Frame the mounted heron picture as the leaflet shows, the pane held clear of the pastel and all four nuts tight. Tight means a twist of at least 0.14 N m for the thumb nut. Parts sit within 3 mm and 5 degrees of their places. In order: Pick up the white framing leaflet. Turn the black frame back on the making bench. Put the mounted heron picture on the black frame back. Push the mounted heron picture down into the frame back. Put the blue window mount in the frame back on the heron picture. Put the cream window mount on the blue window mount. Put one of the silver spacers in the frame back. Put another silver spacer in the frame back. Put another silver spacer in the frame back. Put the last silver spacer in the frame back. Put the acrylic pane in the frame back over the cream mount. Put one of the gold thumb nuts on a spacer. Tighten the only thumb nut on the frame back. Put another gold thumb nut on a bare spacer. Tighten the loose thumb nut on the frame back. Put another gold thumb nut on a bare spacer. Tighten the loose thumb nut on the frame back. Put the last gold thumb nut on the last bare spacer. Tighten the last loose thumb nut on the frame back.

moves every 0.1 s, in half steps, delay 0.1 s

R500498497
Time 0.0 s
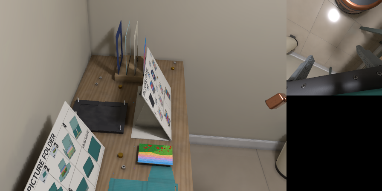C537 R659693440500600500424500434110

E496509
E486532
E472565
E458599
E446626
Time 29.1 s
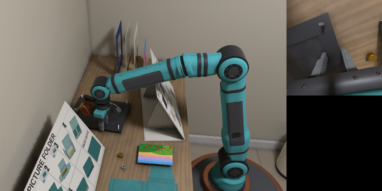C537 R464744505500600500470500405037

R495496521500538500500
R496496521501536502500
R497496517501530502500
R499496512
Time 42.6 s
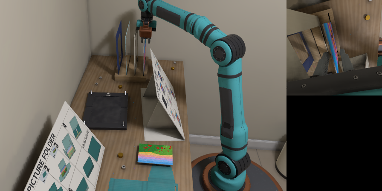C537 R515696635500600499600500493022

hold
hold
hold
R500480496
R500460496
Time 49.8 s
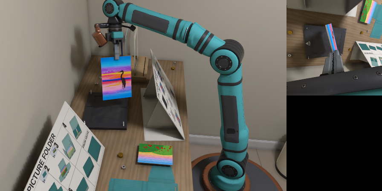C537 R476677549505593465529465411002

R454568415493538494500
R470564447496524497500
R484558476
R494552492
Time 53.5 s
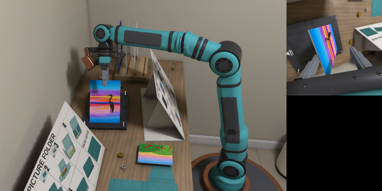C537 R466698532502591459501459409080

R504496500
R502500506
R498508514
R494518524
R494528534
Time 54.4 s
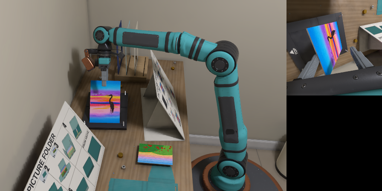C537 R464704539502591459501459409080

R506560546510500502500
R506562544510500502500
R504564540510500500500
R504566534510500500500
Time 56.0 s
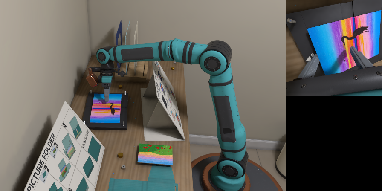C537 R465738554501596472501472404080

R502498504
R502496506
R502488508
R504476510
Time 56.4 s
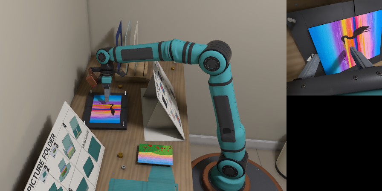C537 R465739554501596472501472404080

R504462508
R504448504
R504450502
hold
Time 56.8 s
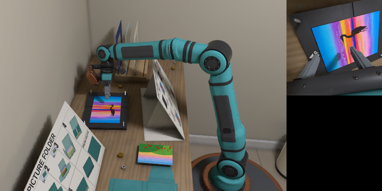C537 R465734556501596472501472404080

hold
R502492500
hold
hold
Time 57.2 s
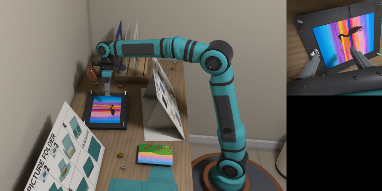C537 R465730556501596472501472404080

hold
hold
hold
R502498502
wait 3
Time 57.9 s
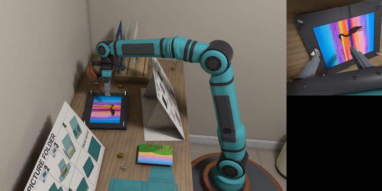C537 R465730556501596472501472404080

R504496500
hold
R504492500500500500503
R502468502502502500500
R502436508504508500485
R502402524510524500500
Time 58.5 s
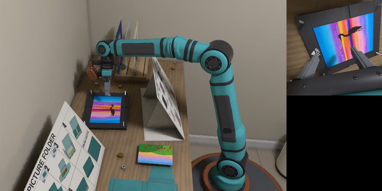C537 R465728556501596472500472404083

R504382542516540502486
R504378560522554501500
R507382568524562502493
R507390572527566503500
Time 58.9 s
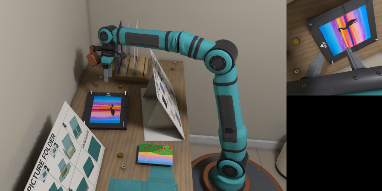C537 R465710563495598481479481404052

R510396574528568505492
R513400576527568505500
R516404579527568505493
R517408581526568505500
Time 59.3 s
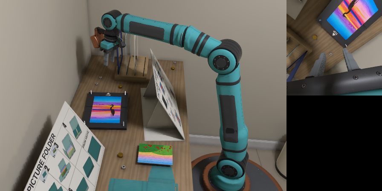C537 R467693575490599499444493417037

R518410584528566504494
R521412586528566504500
R524414587527566506500
R525418589530568507500
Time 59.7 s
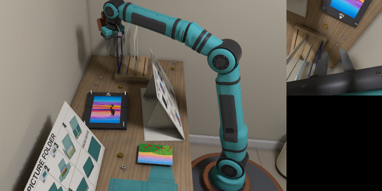C537 R469679589490598517418502443031

R524422590528568508500
R526432593530568508500
R528444596529564509503
R527468592525558507500
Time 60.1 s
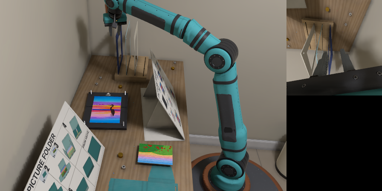C537 R473667604496594535402504479031

R526494586521548506500
R518520568514532503496
R513534548
R507530528504506500500
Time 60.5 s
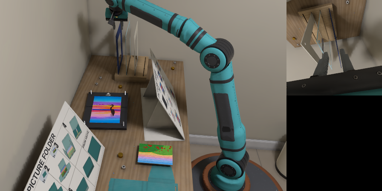C537 R476666617503589545400501504030

R505520512
hold
hold
hold
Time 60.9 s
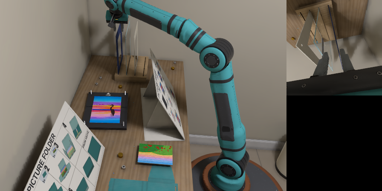C537 R477670619504589546400501506030

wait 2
R505514510
R505530520
R504546526
R504552528
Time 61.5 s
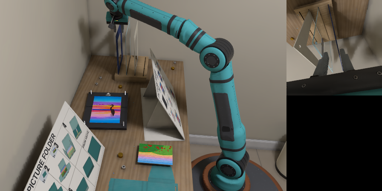C537 R477673621504589546400502506030

R503546524
R505540522
R503524514
hold
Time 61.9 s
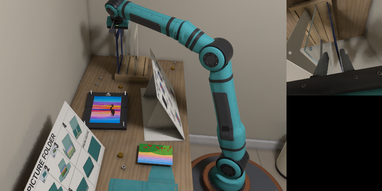C537 R477681625504589546400502506030

hold
R504498500500500500470
hold
hold
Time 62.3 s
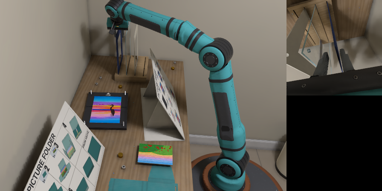C537 R477682626504589546400502506020

R502496500
hold
hold
R504476498
R504456498
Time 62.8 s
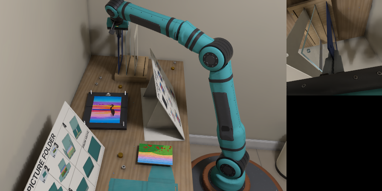C537 R477682626504589545400501506002

R504440498
R502434498
R502424496502498500500
R501416486504494498500
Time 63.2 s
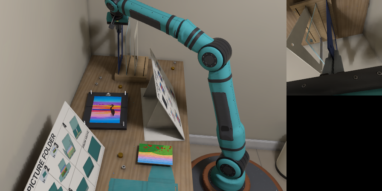C537 R477673625504589545400501506002

R495426450512482493500
R487446411517470489500
R482478374524460483500
R480502358526456482500
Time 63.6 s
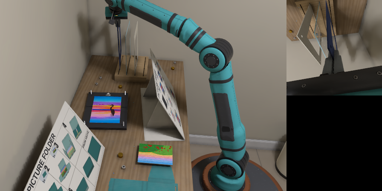C537 R475663617503586551400506496002

R483524350528454478500
R486534351527454477500
R492538352528456473500
R498540355528456470500
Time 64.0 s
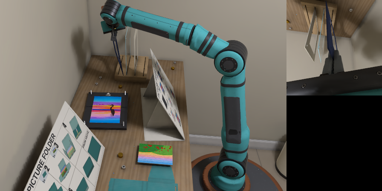C537 R472666593498576565406520473002

R504542356529458467500
R507542357531458465500
R511542356533458464500
R513546356535458462500
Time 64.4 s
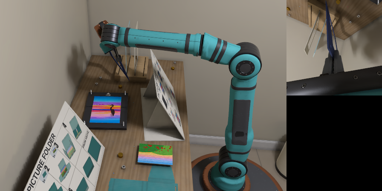C537 R472673569494565576421543457002

R515546354536458461500
R513550354536458459500
R514550355536458460500
R515552358537458460500
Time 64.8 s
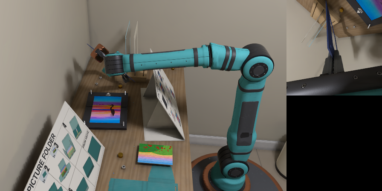C537 R474681546487549586444568453002

R515556362538458461500
R516562370537458461500
R514572385538456462500
R516582404538454464500
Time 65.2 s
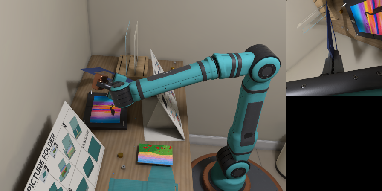C537 R476691523475534591473587460002

R517592431535456469500
R517596457528460476500
R513590481520470483500
R509576496512480489500
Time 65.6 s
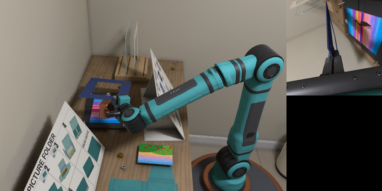C537 R478706512458522588497597474002

R506564502
R504554502
R502536500
hold
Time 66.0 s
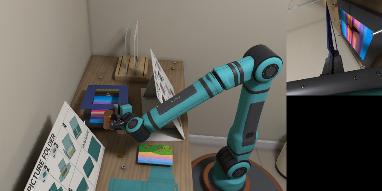C537 R478717512453521586502597478002

R502504500
hold
hold
R500504500502500502500
R496512500
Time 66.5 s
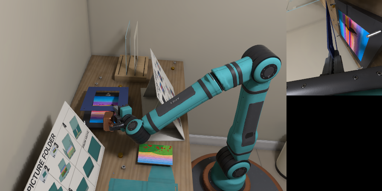C537 R478719512453521586502597477002

R496516500
R498516500
R502512500
R504512498502500502500
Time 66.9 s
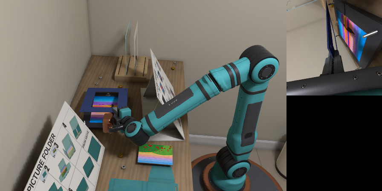C537 R477721512453520586501598478002

R502512498
R502512498
hold
R502504500
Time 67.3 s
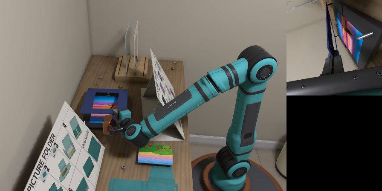C537 R477724512453518586500598479002

hold
hold
hold
hold
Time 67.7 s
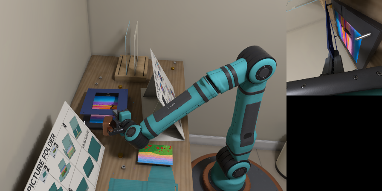C537 R477724512453518586500598480002

R502488502
R502478504
R504476504496500500500
R506482502
R506494500
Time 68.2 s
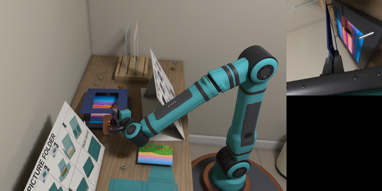C537 R477722512453520586501597478002

R506504498502500502500
R504510498
R504512498
R504510498502500500500
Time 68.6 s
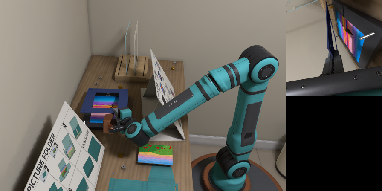C537 R478723512453520586500598478002

hold
hold
hold
hold
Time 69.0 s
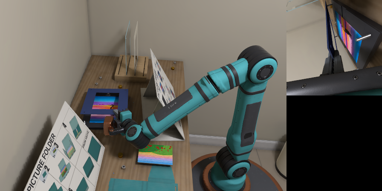C537 R478724512453518586501598480002

R502490502
R502482502
R500478502
R498478502498500502500
R496488500
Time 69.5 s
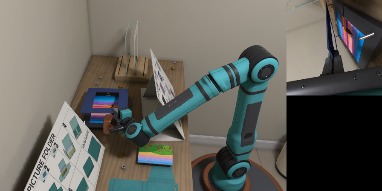C537 R478722512453519586501598478002

R496498500
R498506498
R502510498502500500500
R502512498
